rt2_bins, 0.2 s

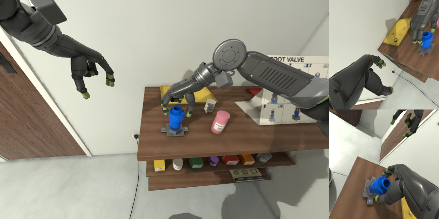R 528 -107 941, 0 -1 -100, 34 94 0, 66, tips 15 6 125, 24 87 125, 7 88 126, -10 40 66, -21 39 60. L 550 140 1035, 0 0 -100, -87 50 0, 70, tips 15 -5 125, 24 -89 126, 6 -90 125, -10 -40 66, -21 -39 59. Base. Head -8 22. Camera 229 -13 1194, 78 -12 -62, -13 -99 4

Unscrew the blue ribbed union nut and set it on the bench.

0 128 129 128 129 128 68 80 128 128 128 128 128 128 128 128 128 128 128 128 128 128 128 128 128 128 128 128 128 69 128 128 128 128 128 128 128 128 128 128 128 128 128 128 128 128 128 128 128 128
